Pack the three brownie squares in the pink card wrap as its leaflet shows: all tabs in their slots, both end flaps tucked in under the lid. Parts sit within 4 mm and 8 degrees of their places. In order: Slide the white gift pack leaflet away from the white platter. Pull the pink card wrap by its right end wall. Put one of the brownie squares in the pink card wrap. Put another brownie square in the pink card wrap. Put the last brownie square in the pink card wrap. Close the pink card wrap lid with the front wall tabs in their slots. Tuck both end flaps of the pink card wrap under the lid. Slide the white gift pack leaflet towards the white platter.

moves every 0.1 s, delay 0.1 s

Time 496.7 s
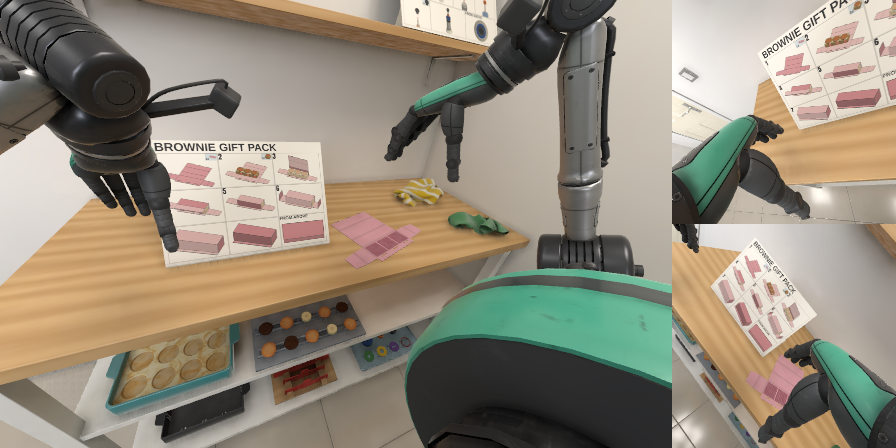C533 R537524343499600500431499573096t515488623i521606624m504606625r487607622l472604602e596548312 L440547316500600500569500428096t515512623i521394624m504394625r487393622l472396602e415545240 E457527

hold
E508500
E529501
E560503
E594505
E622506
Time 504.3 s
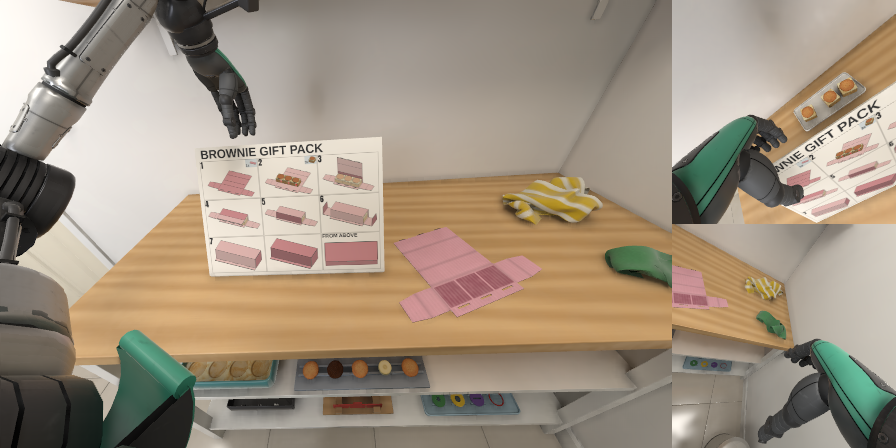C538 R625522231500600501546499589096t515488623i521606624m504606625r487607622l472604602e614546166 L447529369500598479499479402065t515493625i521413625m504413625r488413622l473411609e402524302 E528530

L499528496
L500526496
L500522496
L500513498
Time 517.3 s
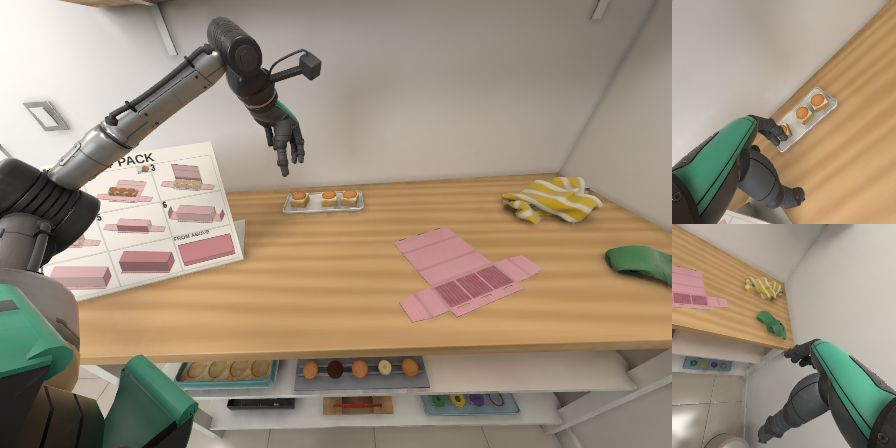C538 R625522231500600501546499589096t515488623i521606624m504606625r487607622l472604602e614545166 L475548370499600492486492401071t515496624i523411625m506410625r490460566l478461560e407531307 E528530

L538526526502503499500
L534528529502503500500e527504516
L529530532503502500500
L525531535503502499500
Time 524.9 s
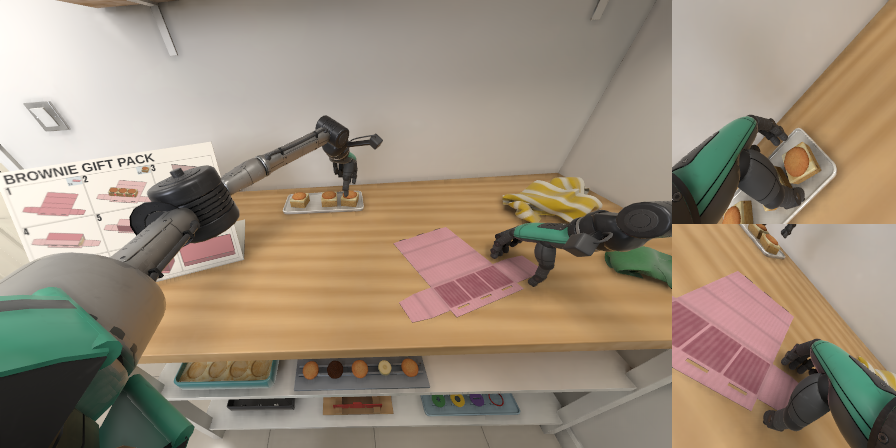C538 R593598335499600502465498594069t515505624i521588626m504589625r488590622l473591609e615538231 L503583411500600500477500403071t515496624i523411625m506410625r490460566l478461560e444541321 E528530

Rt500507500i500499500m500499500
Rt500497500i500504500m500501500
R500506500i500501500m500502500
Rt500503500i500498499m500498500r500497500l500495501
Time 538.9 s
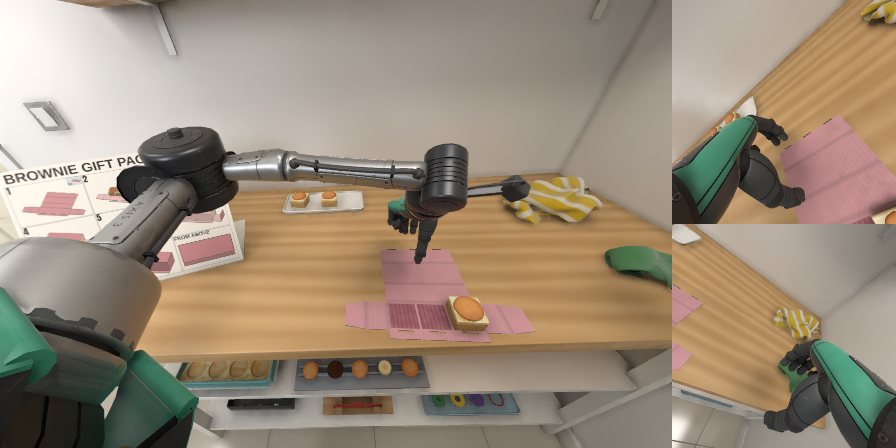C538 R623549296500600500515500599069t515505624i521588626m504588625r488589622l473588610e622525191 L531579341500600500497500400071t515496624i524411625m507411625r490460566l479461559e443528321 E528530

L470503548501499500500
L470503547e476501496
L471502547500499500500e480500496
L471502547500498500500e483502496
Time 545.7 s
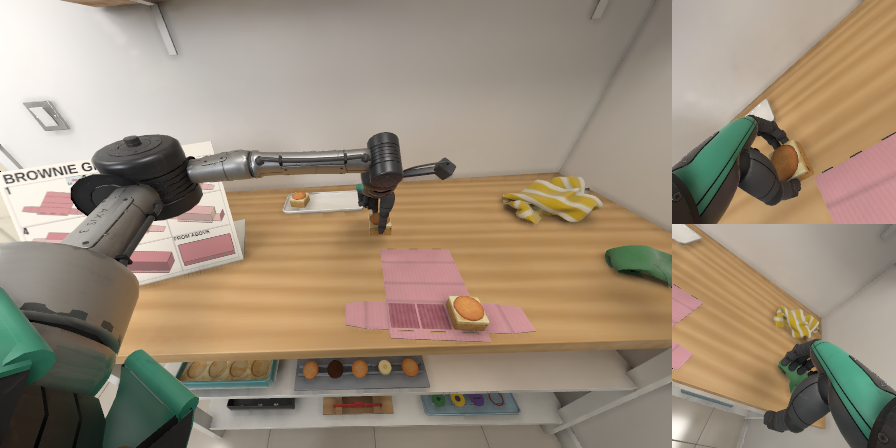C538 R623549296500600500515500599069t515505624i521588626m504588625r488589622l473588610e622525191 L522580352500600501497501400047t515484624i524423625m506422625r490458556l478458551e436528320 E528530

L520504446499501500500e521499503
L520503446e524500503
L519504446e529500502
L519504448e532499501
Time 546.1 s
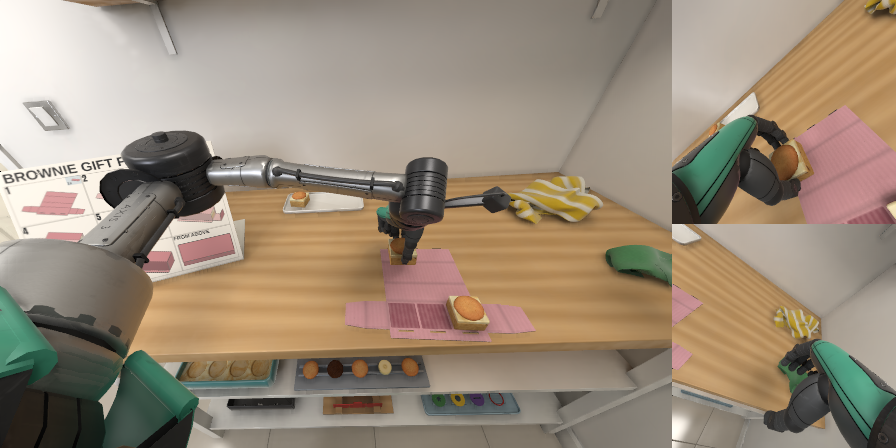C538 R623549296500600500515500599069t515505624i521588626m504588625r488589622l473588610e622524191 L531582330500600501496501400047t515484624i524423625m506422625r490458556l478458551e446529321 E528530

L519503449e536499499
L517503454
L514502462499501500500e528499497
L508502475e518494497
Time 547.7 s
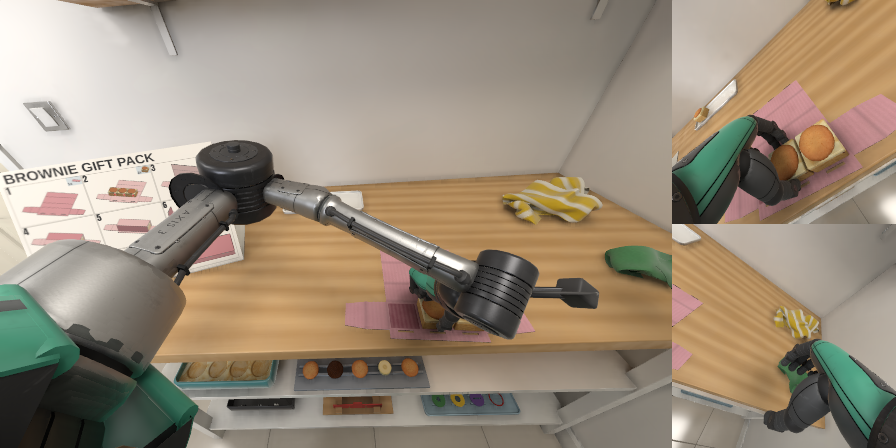C538 R623549296500600500515500599069t515505624i521588626m504588625r488589622l473588610e622524191 L540595308500600500496500400047t515485624i524423625m506423625r490458556l478458551e464533321 E528530

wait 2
Lt501491499i499505499m500504499
Lt501500500i500500501m500501500
Lt500501500i500499500m500499500
Lt500501500i500498500m500498500
Lt500502500i500498499m500498500
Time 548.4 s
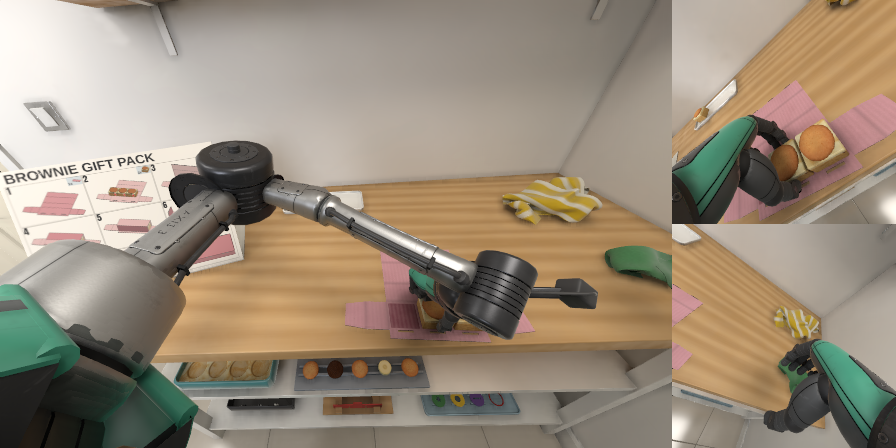C538 R623549296500600500515500599069t515505624i521588626m504588625r488589622l473588610e621524191 L539595308500600500496500400050t515487624i524421625m506421625r490458556l478458551e464533321 E528530

Lt500502500i500497500m500497500
Lt500508500i500492500m500492500r500501504l500500502
Lt500509500i500491500m500491500l500501503
Lt500507500r500503504l501502506
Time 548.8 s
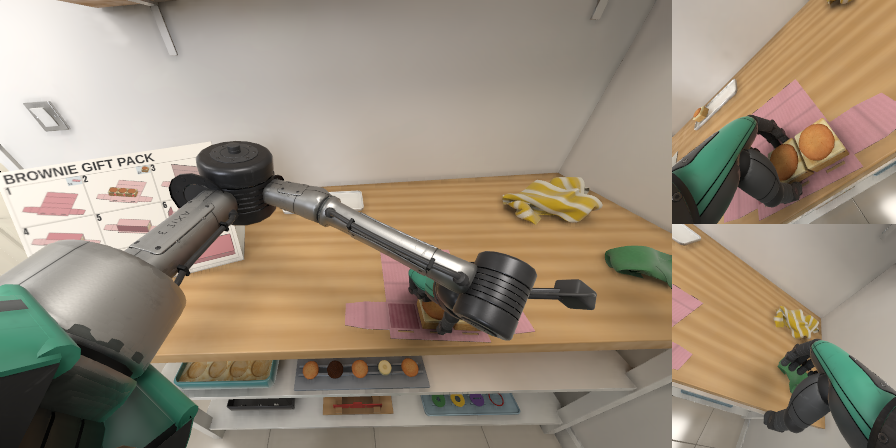C538 R623549296500600500515500599069t515505624i521588626m504588625r488589622l473588610e621524191 L539595308500600500496500400064t515493624i524414625m506414625r490459559l478459552e464533321 E528530

Li500496500r500501505l500501503
hold
Lr500499503l500500502
L500494500r500500502
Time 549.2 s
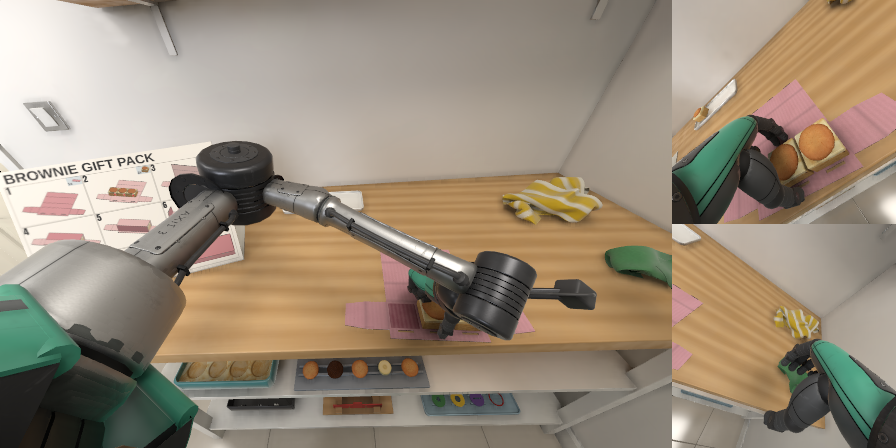C538 R623549296500600500515500599069t515505624i521588626m504588625r488589622l473588610e621524191 L539595308500600500496500400071t515496624i524410625m506411625r490460564l478460556e464533321 E528530

L500485500r500500502
L500476500l500500502e497486500
L500469500500501500500e497482499
L494467508
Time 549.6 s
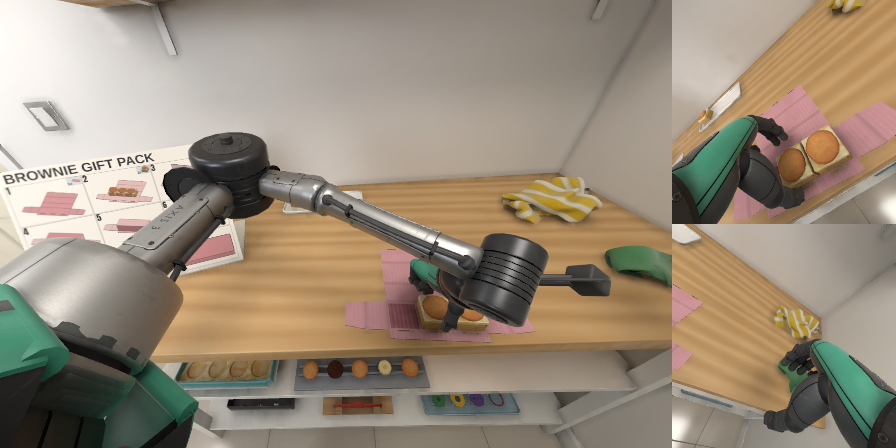C538 R623549296500600500515500599069t515505624i521588626m504588625r488589622l473588610e621524191 L539586308500600500495500400071t515496624i524410625m506411625r490460566l478460559e463528320 E528530

L484471522499502500500
L476481534498502500500l501501501
L470493541498502501500
L468500544498502501500e452502498
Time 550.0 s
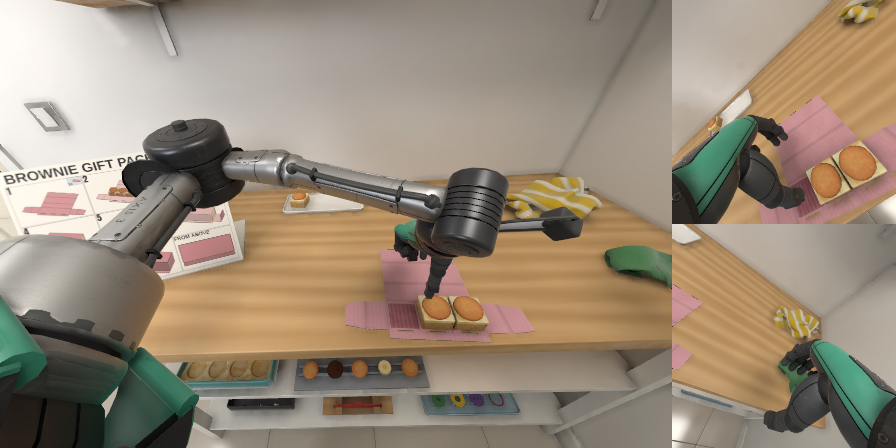C538 R623549296500600500515500599069t515505624i521588626m504588625r488589622l473588610e622524191 L530578321500600498493498400071t515496624i524410625m506411625r490460566l479461560e447526321 E528530

L468503545499502500500e453504495
L469502545499502500500e457505493
L468503544499502500500e463506491
L468502544499502500500e467506490
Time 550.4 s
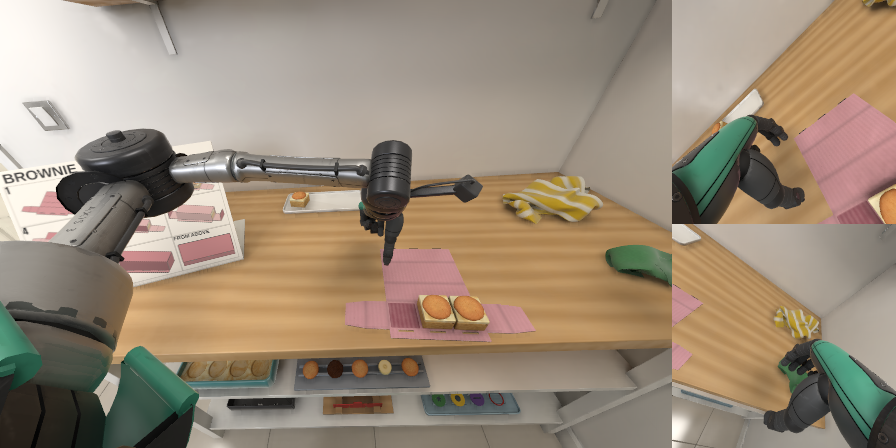C538 R623549296500600500515500599069t515505624i521588626m504588625r488589622l473588610e621524191 L516579339499600495489495401071t515496624i524410625m506411625r490460566l479461560e428527318 E528530

L468502545e469503489
L468503544499502500500
L468502544499502501500
L468503544499502501500
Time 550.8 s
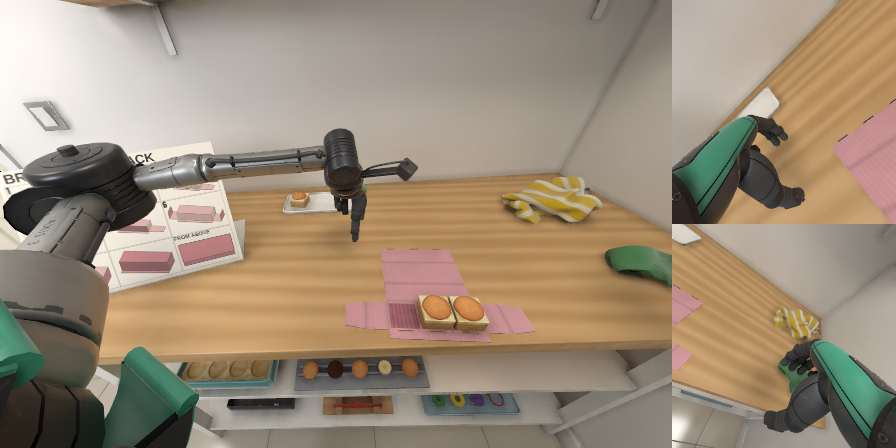C538 R623549296500600500515500599069t515505624i521588626m504588625r488589622l473588610e622524191 L502580358499600493486493401071t515496624i524410625m506411625r490460566l479461560e417530313 E528530

L468502544
L468502544499501500500
L468502544499502500500
L468502544e498500499
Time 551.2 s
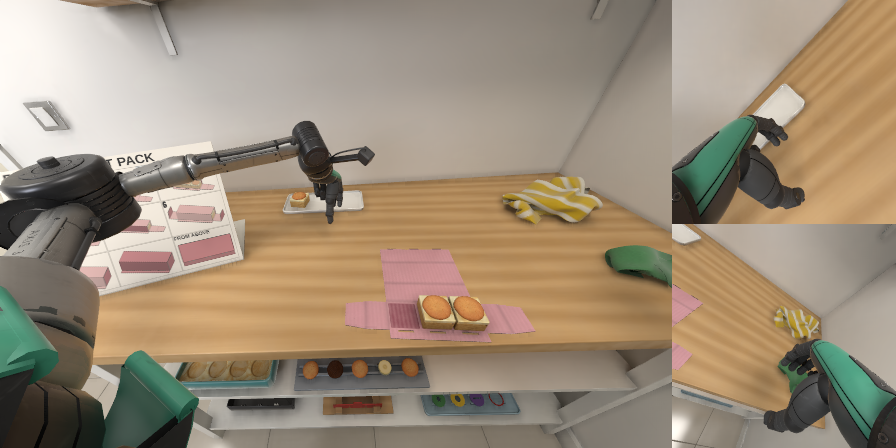C538 R623549296500600500515500599069t515505624i521588626m504588625r488589622l473588610e622524191 L488581377498600491484491402071t515496624i524410625m506411625r490460566l479461560e413532311 E528530

L468503544500502500500e500499500
L469502544499502500500e506499503
L469502544499502500500
L469501543500502500500
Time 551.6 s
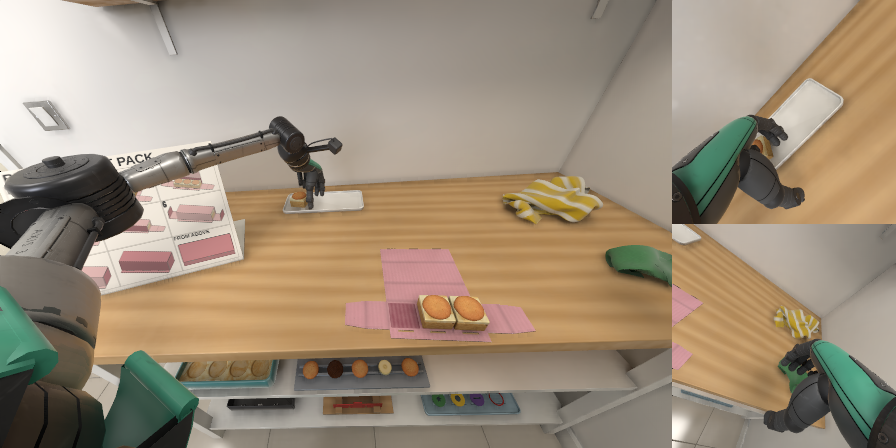C538 R623549296500600500515500599069t515505624i521588626m504588625r488589622l473588610e622525191 L476582394498599489481489402071t515496624i524410625m506411625r490460566l479461560e414532312 E528530

L470503541500501501500
L473502538500501501500
L478502531500501500500
L486501520500501500500
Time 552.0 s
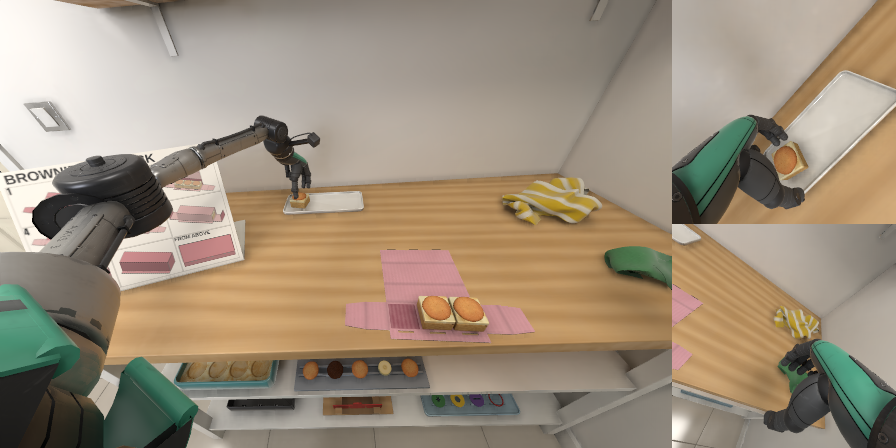C538 R623549296500600500515500599069t515505624i521588626m504588625r488589622l473588610e622524191 L463583411498599488479488403071t515496624i524410625m506411625r490460566l479461560e422533316 E528530

L495500509
hold
hold
hold
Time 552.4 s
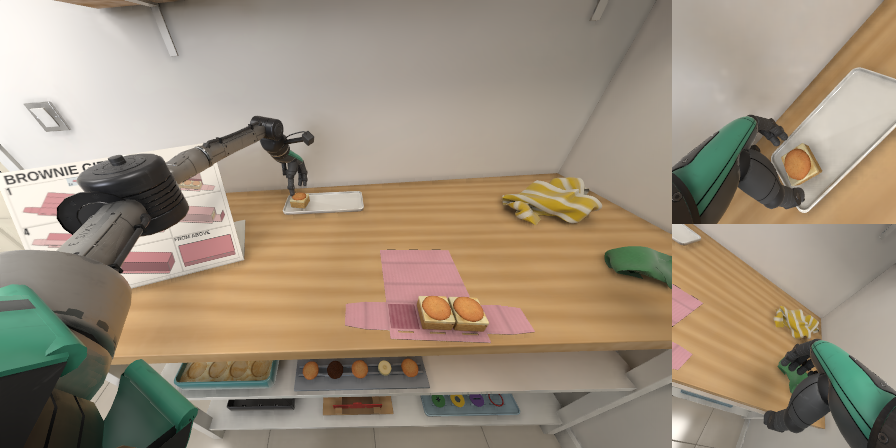C538 R623549296500600500515500599069t515505624i521588626m504588625r488589622l473588610e622524191 L461584415497599488478488403071t515496624i524410625m506411625r490460566l479461560e427534318 E528530

hold
L500506500
L500512499
L500517499
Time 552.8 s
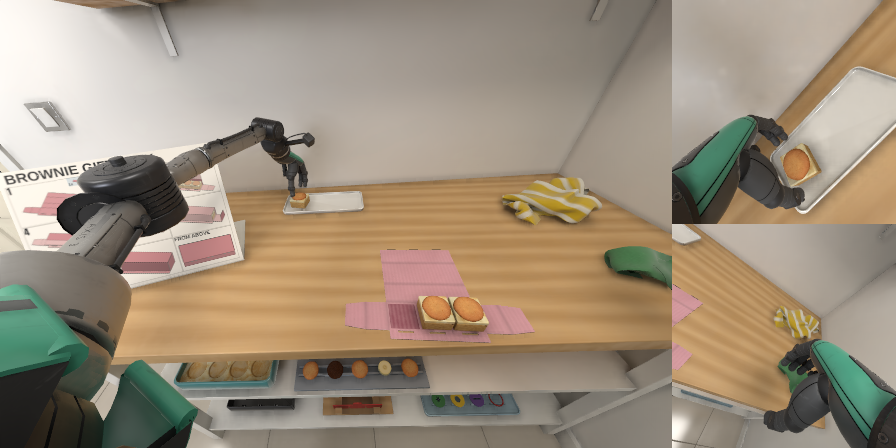C538 R623549296500600500515500599069t515505624i521588626m504588625r488589622l473588610e621524191 L461586415497599488478488403071t515496624i524410625m506411625r490460566l479461560e427535318 E528530

L500518499
L500516500
L500514499
L500508499
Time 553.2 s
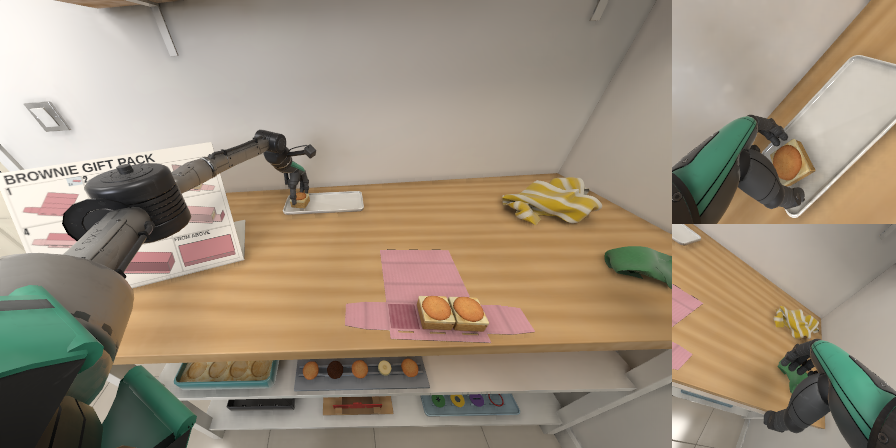C538 R623549296500600500515500599069t515505624i521588626m504588625r488589622l473588610e622524191 L461593414497599488478488403071t515496624i524410625m506411625r490460566l479461560e427538318 E528530

hold
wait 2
Lt500494500i500506500m500506500
Lt500488500i500512500m500511500
Lt500487500i500513500m500512500
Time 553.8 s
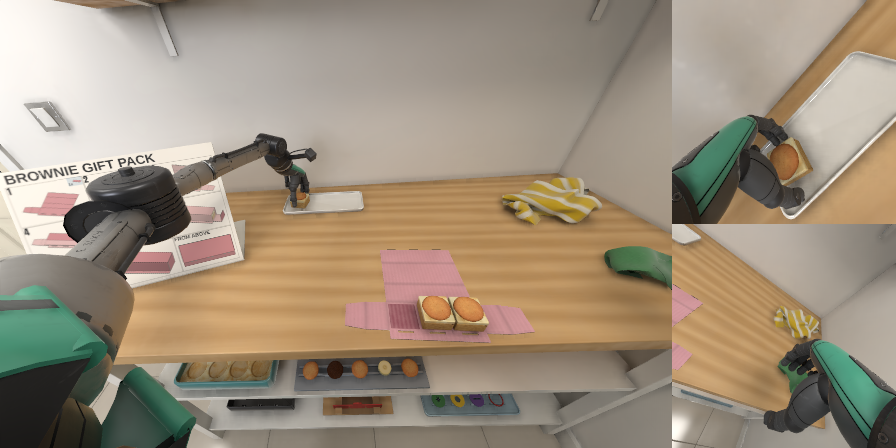C538 R623549296500600500515500599069t515505624i521588626m504588625r488589622l473588610e622524191 L461594414497599488478488403065t515494624i524413625m506414625r490460566l479461560e427538318 E528530

Lt500498500i500501500m500500501
Lt501494500i500502500m500502500r500500499l500500499
Lt501487499i499505500m500505499r500500497l500500497
Lt501482497i499509499m500509498l501500497
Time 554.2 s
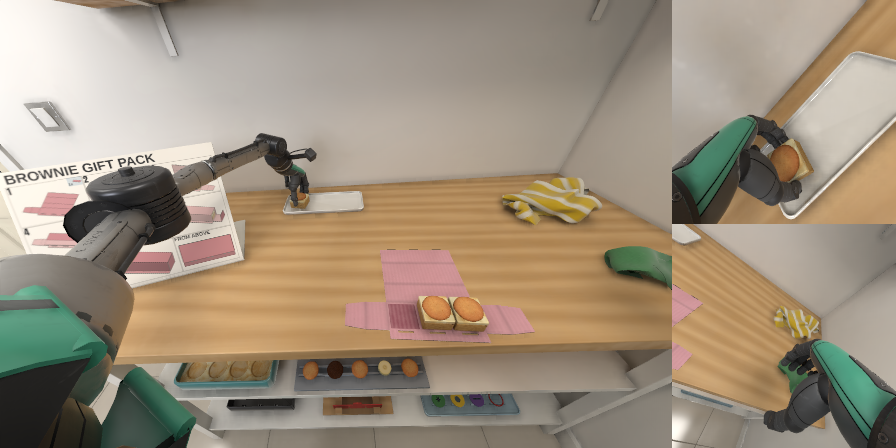C538 R623549296500600500515500599069t515505624i521588626m504588625r488589622l473588610e622524191 L461594414497599488478488403053t515487624i524419625m506419625r490460566l479461560e427538318 E528530

Lm500508498r500500497
Lt501483497i499510499m500510498r500500497l501499497
hold
L500494500r500500497
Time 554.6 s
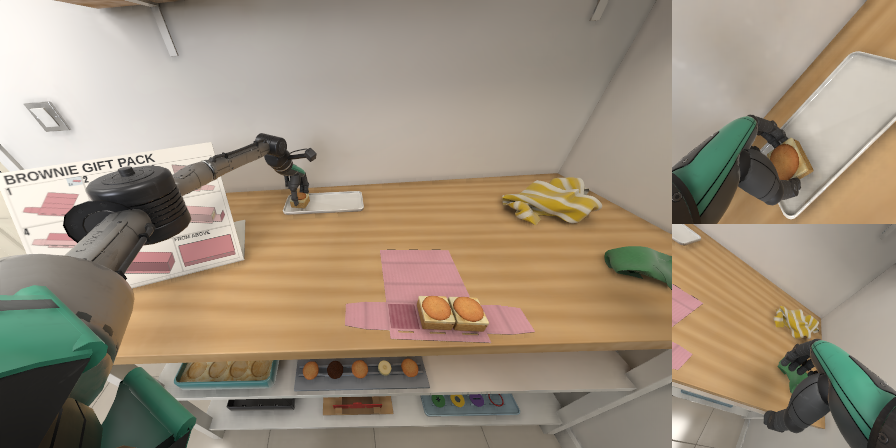C538 R623549296500600500515500599069t515505624i521588626m504588625r488589622l473588610e622524191 L461594414497599488478488403047t515484624i523421625m506421625r490460562l479461556e427538318 E528530

L500485500r500500497l500500498
L501474499
L502467498500499500500r500499498l500500498e499484500
L507467489500498500500
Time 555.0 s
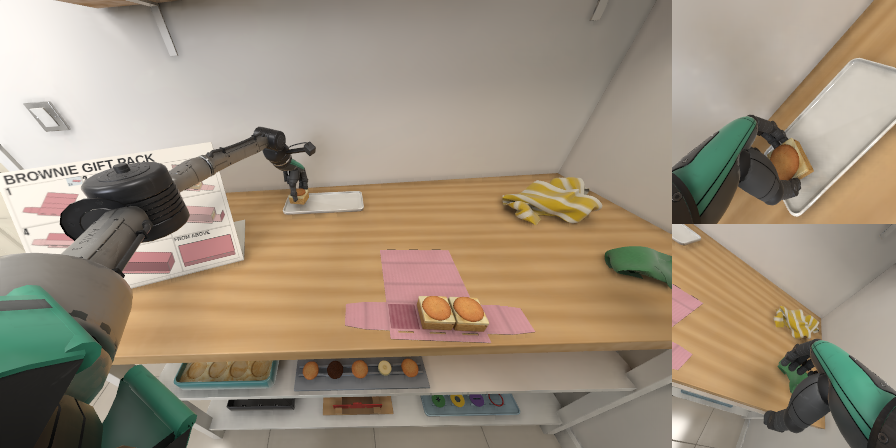C538 R623549296500600500515500599069t515505624i521588626m504588625r488589622l473588610e622524191 L461587414498599489478488403047t515484624i523421626m506421625r491460559l479460553e426534317 E528530

L516475473499498500500
L523486461499498500500r499499499l500499499
L526495455500498500500
L527501453500498500500
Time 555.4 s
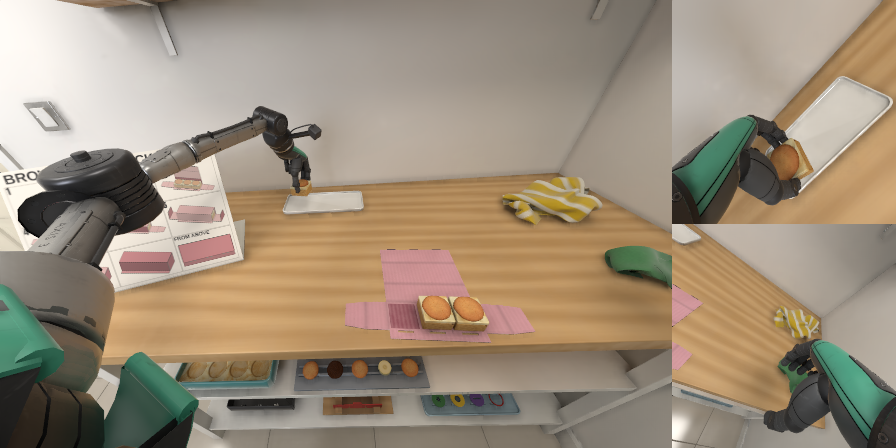C538 R623549296500600500515500599069t515505624i521588626m504588625r488589622l473588610e622524191 L469578402498599488482488402047t515484624i523421626m506421625r490459557l479460552e416531313 E528530

L528503452499498500500r500499499l500499499
L529504452499498500500e490497494
L529503452499498500500
L529503452499498500500r500499499
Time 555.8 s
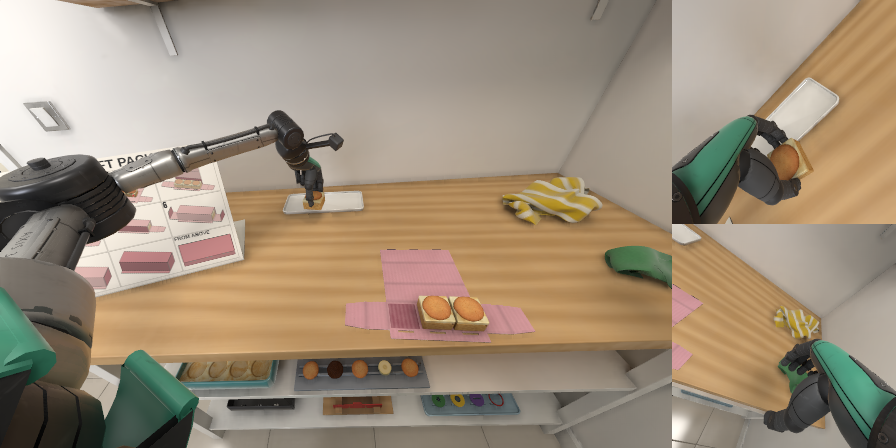C538 R623549296500600500515500599069t515505624i521588626m504588625r488589622l473588610e622524191 L481579382498599489485489402047t515484624i523421626m506421625r490458556l478458551e411530310 E528530

L529504452499498499500
L529504452
L528503452499498500500
L529503452e513494507
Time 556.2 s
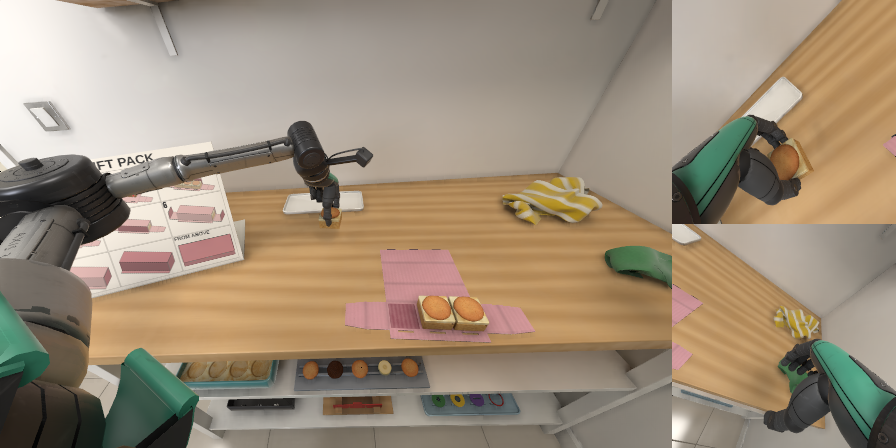C538 R623549296500600500515500599069t515505624i521588626m504588625r488589622l473588610e622524191 L492580364499599489487489402047t515484624i523422626m506422625r490457556l478458551e411531310 E528530

L529504452499498500500
L529503452
L528503452499498500500
L528503452499498500500
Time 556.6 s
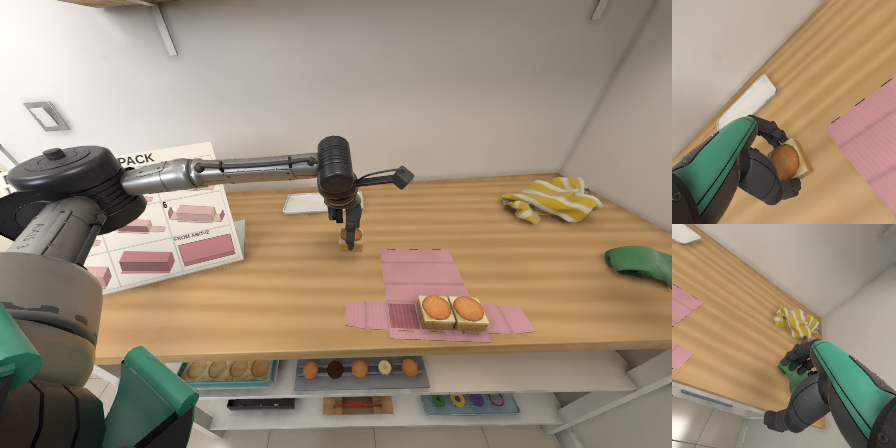C538 R623549296500600500515500599069t515505624i521588626m504588625r488589622l473588610e621524191 L506582341499599488490488401047t515484624i523422626m506422625r490457556l478458551e420529315 E528530

L528503452499498500500e533495512
L528503452500498500500e538493511
L528503454
L525503459499499500500
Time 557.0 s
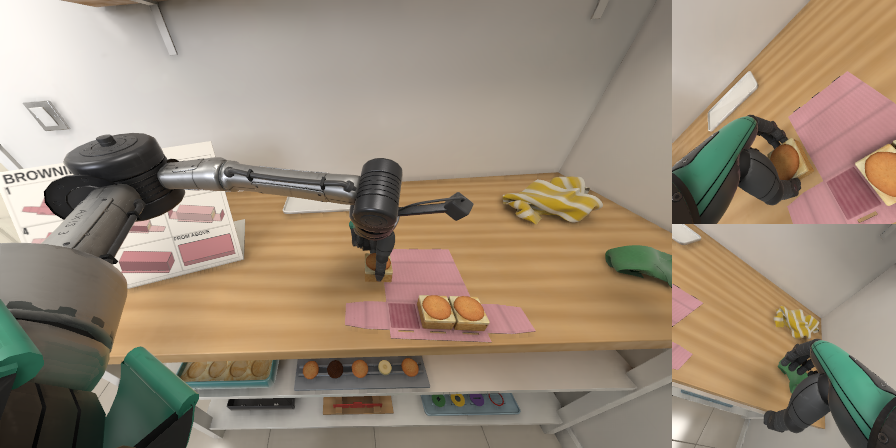C538 R623549296500600500515500599069t515505624i521588626m504588625r488589622l473588610e621524191 L518584321499599489494489401047t515484624i523422626m506422625r490457556l478458551e436527320 E528530

L520503466499499500500
L513501477
L505500489
hold
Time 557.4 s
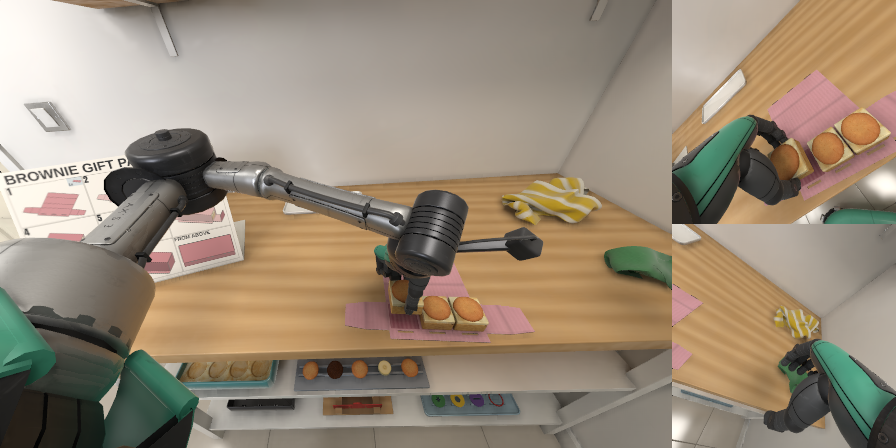C538 R623549296500600500515500599069t515505624i521588626m504588625r488589622l473588610e621524191 L525585309499599488495488401047t515484624i523422626m506422625r490457556l478458551e446528321 E528530

hold
hold
L500508501500499500500
L500516501
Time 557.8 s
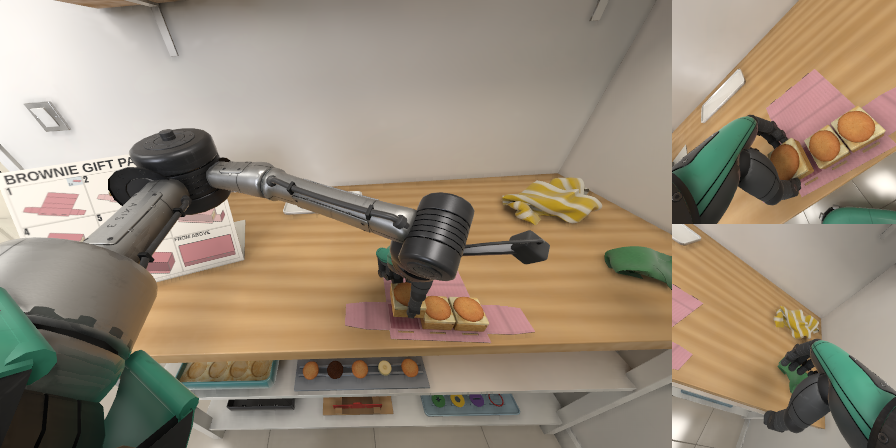C538 R623549296500600500515500599069t515505624i521588626m504588625r488589622l473588610e622524191 L525585308499599488495488401047t515484624i523422626m506422625r490457556l478458551e446528321 E528530

L500520500e502506501
L500519500
L500516500
L500511500
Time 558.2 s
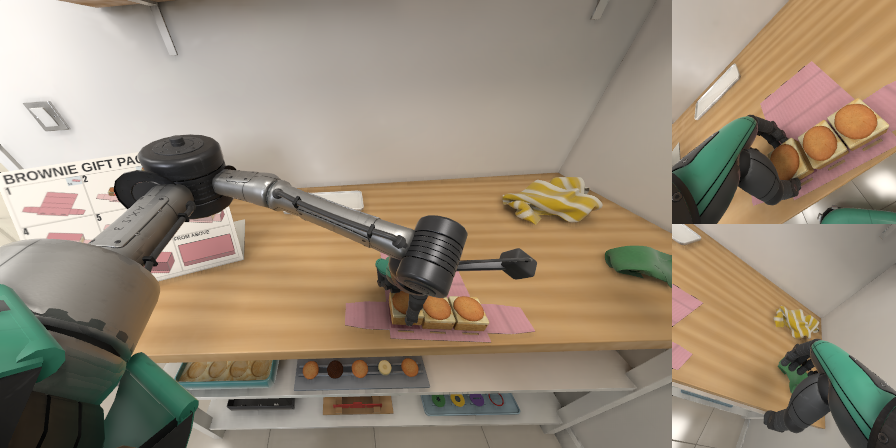C538 R623549296500600500515500599069t515505624i521588626m504588625r488589622l473588610e621524191 L525593308499599488496488401047t515484624i523422626m506422625r490457556l478458551e447531321 E528530

L500505500
hold
hold
hold
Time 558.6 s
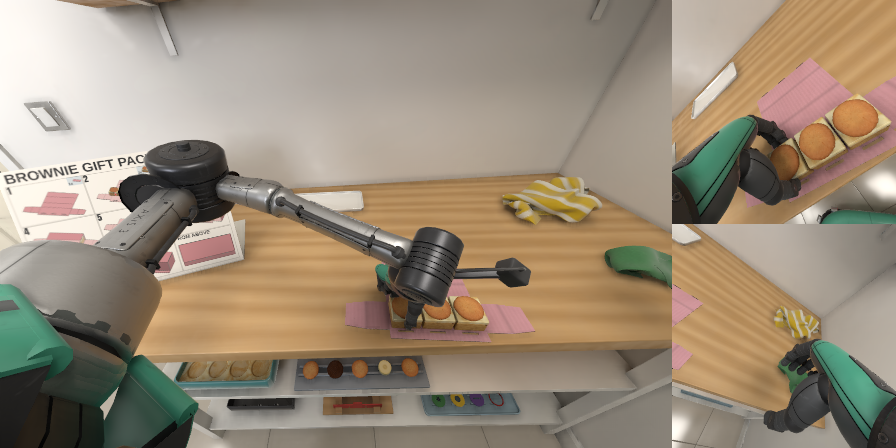C538 R623549296500600500515500599069t515505624i521588626m504588625r488589622l473588610e622524191 L526595309500599488496488401047t515484624i523422625m506422625r490457556l478458551e447532322 E528530

R488504501501499502500 L499502500t500491499i500504499m500504499
R475509502501497505500 L499501500t500499500i500499500m500500501
R463514503501495507500 L500493500t500501500m500499500
R455517504501494509500 L500483500t500501500i500498500m500498500
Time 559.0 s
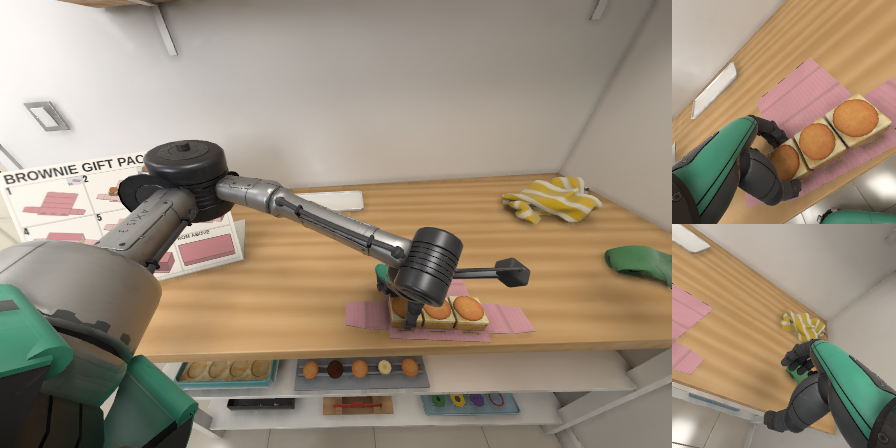C538 R613553297494600501510500599069t515505624i521588626m504588625r488589622l473588610e622526191 L525594309499599488496488401050t515486624i523421625m506421626r490457556l478458551e447531322 E528530

R451518503501493510500 L500473501497501500500t500502500i500498500m500498499
R449519503502493511500 L500469504494502501500t500502500i500497500m500497500
R448519503502493511500 L504472517491503501500t500508500i500492500m500492500r500500503l500501503e490489498
R448520504502493510500 L507480533489504502500t500509500i500492500m500492500r500501504e490494499
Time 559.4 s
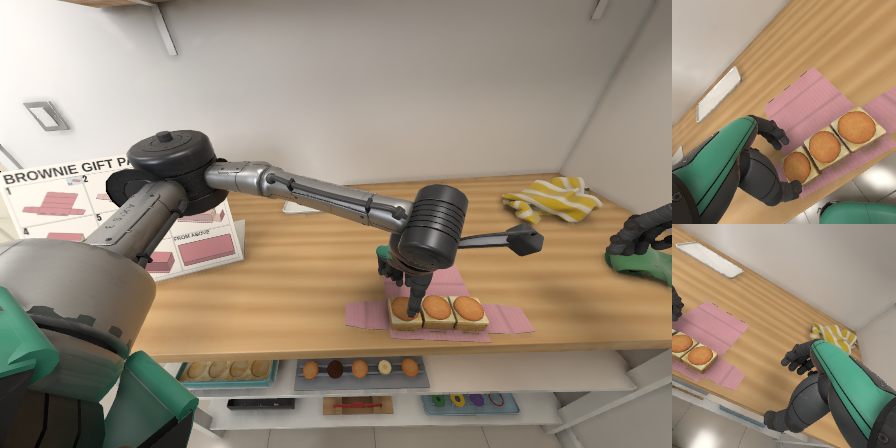C538 R594560298481598501501499600069t515505624i521588626m504588625r488589622l473588610e622527192 L526584310498598482494482402054t515488624i523418625m506418625r490457556l478458551e445528321 E528530

R449520505502493511500e501502510 L510491545489505502500r500502507l501502506e495501500
R449520504501493511500 L512500551489505502500i500497500m500497500e503505501
R450518504502493510500 L512502553489504501500r500500504l500500503e510505501
R453518503502493510500 L512503552489504501500r500500502l500500502e516505501
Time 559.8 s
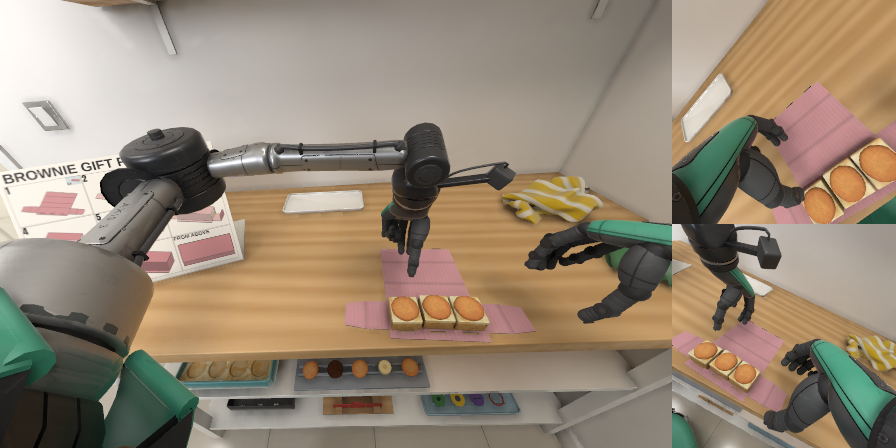C538 R568569300465594500490496599069t515505624i521588626m504588625r488589622l473588610e622529197 L530580331494593464487463408070t515496624i523411625m507411625r490459563l479460557e445528321 E528530

R462515503502494508500 L511503549490504501500r500500502l500500502
R471512502501496506500 L511504545491504502500
R484506501 L509503537493503501500r500500502
L507503527496502501500
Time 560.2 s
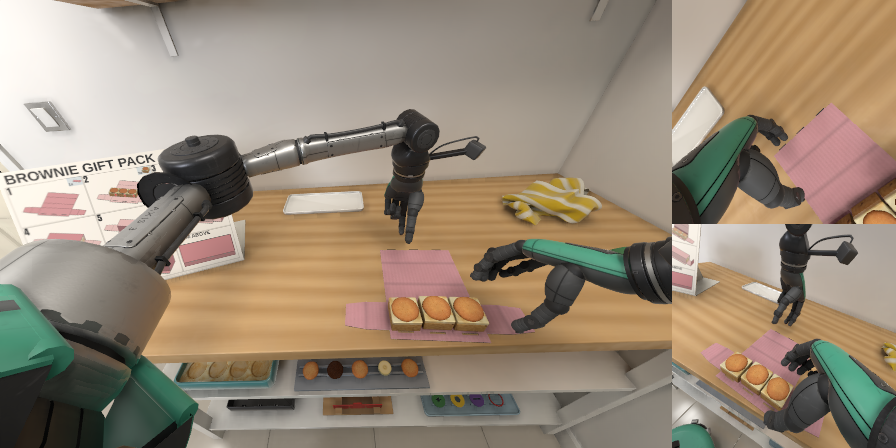C538 R555574300457590499484494598069t515505624i521588626m504588625r488589622l473588610e622530203 L534581350490586451483450415071t515496624i523410625m507411625r490459565l479461559e456531321 E528530

R500500499500500501500 L503501514
L501500504500500500500
hold
hold
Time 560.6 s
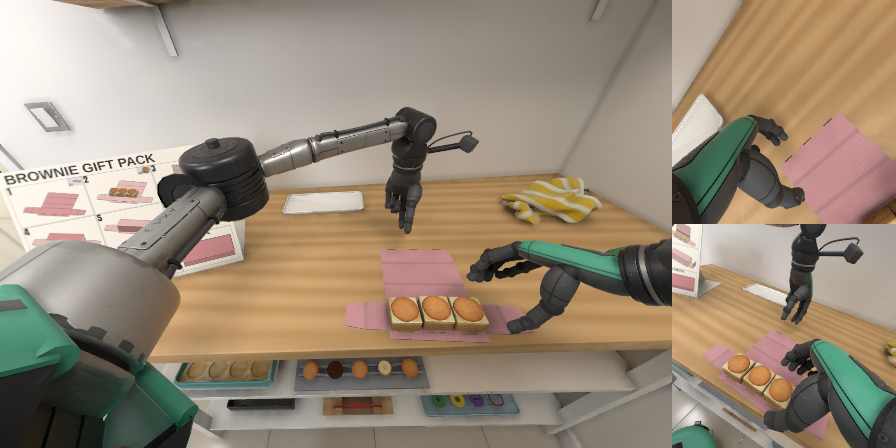C538 R555574300456590499484493598069t515505624i521588626m504588625r488589622l473588610e622530203 L535582354489585449482448417071t515496624i523410625m507411625r490459566l479460559e459532321 E528530

hold
hold
R500497500 L500497499
R499490500501500499500e500506499 L500490499e501503498
R499482499e498505498 L500482499e503503495
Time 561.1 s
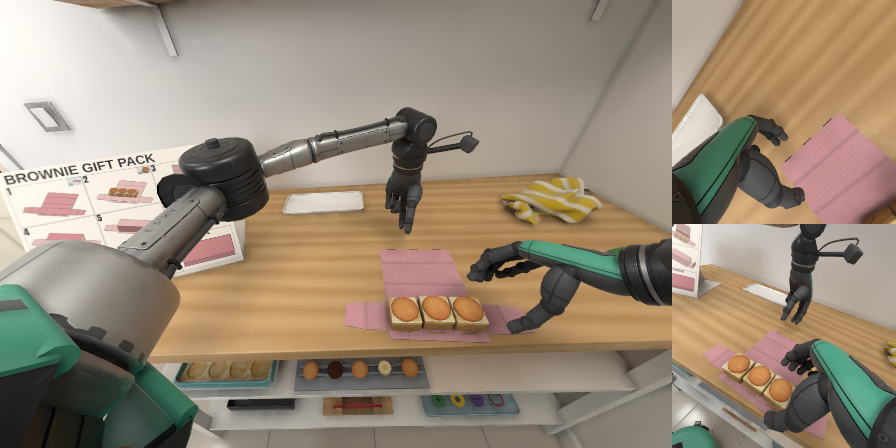C538 R555574301456590499484493598069t515505624i521588626m504588625r488589622l473588610e622532203 L535581354489586449482448416071t515496624i523410625m507411625r490459566l479460559e459532321 E528530

R500476499e497498498 L499476499501500500500e505497493
R500472499e496494499 L499472498e506493492
R499475499e496493500 L499475499500500500500e506490492
R500479500e496491499 L501480499e506488492
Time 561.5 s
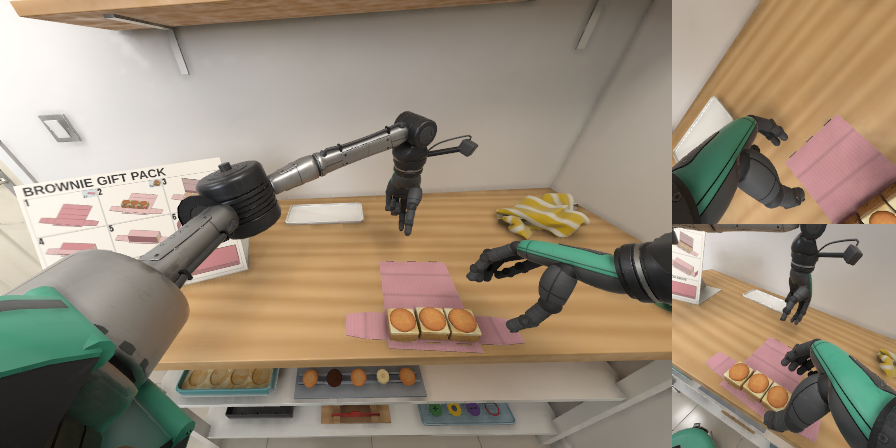C536 R557573304456590500484493598069t515505624i521588626m504588625r488589622l473588610e623540206 L537580358489586450482449416071t515496624i523410625m507411625r490459566l479460559e464539322 E528530

R500480501e496490499 L500481500e506487492
R500479501e496489500 L500479500e507487492
R500479500e496490500 L500479500e507486492
R500481500e495492500 L500482499e508488492
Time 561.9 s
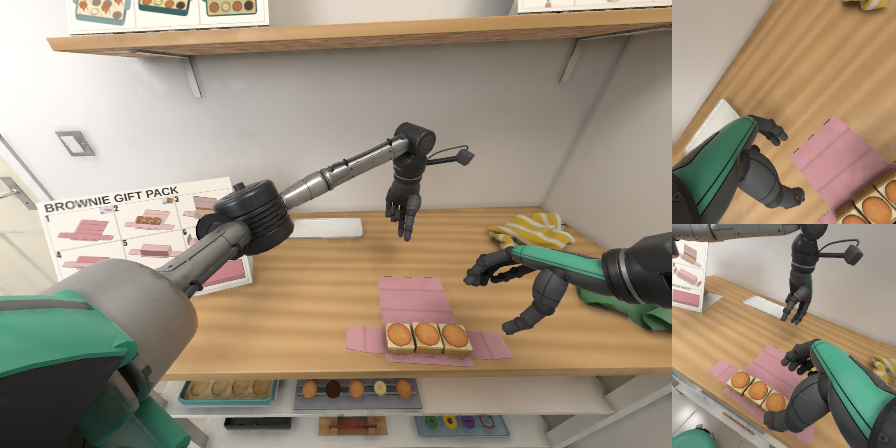C534 R559574307456590500484493598069t515505624i521588626m504588625r488589622l473588610e622546209 L539581361489586450482449416071t515496624i523410625m507411625r490459566l479460559e469544322 E528530

R499484500e495494500 L500485499e508489492
R500490501e495499500 L501491500499500500500e508494492
Re496505501 L500498500e507501495
Le503505498
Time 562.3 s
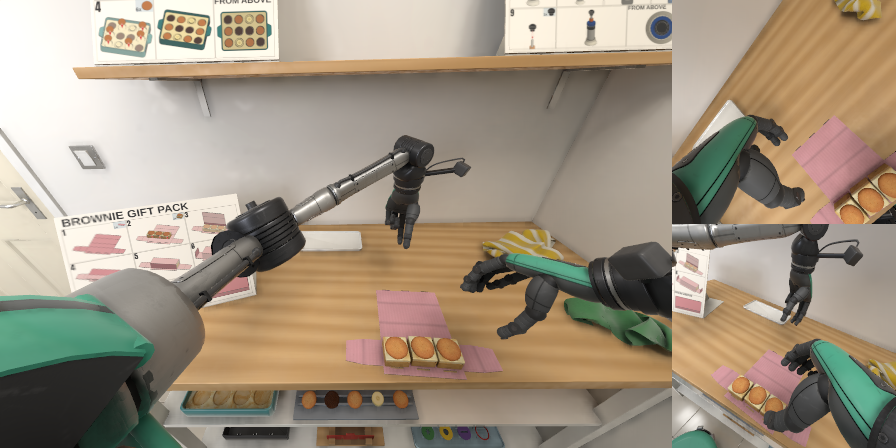C533 R560578310456590500484493599069t515505624i521588626m504588625r488589622l473588610e622555211 L541585364489586449482448416071t515496624i523410625m507411625r490459566l479460559e473551321 E528530

hold
R500498500
hold
B501498501
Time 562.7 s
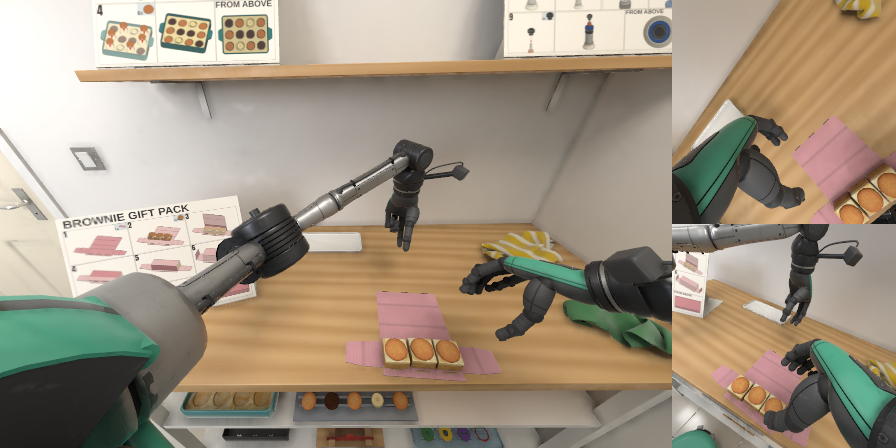C533 R560578310456590500484493599069t515505624i521588626m504588625r488589622l473588610e621555211 L541586363489586449482448416071t515496624i523410625m507411625r490459566l479460559e473552321 E528530

B504490507
B508476516
R504500500500500501500 L504500500500500501500 B513462524
B517453530
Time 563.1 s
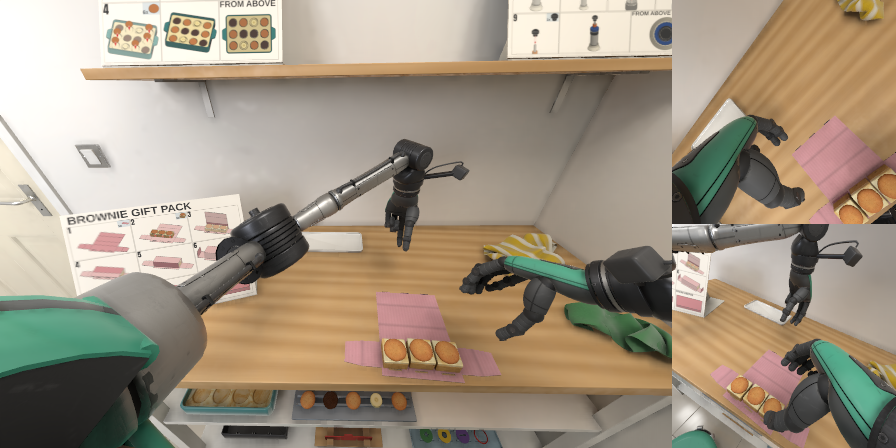C533 R561578310457590499484493599069t515505624i521588626m504588625r488589622l473588610e624555211 L541585363490586449481448416071t515496624i523410625m507411625r490459566l479460559e475552321 E528530

B520449534
B519449534
B517455530
R496499501 B513466523
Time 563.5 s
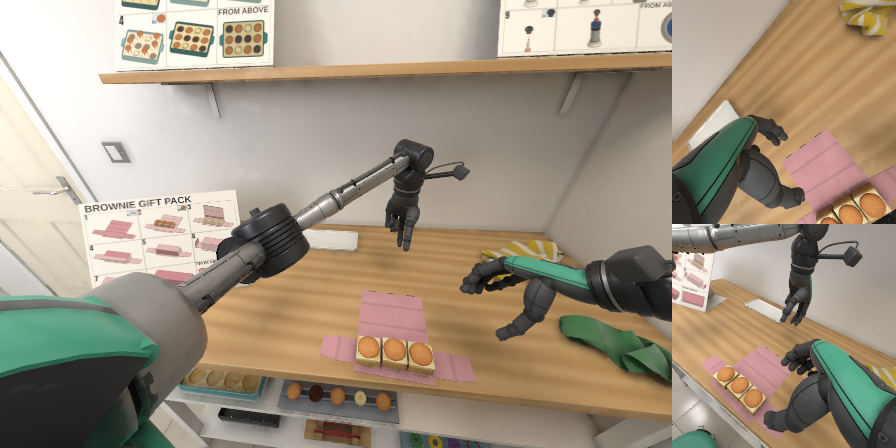C533 R560578310456590500485493599069t515505624i521588626m504588625r488589622l473588610e622555212 L540586364489586449482448416071t515496624i523410625m507411625r490459566l479460559e473551321 E528530

B507480514
hold
hold
hold
